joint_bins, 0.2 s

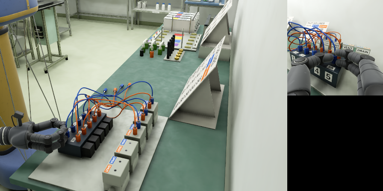R joints 42 74 -99 82 55 16 171, 760 -629 84, 92 38 -1, 38 -92 5, 4, tips 0 -16 159, 15 8 161, -15 13 160. Torso joints 847. Camera 1176 -1233 622, -22 84 -49, 97 26 2

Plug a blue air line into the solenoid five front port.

126 127 128 126 130 129 129 0 128 128 128 128 128 128 128 128 128 128
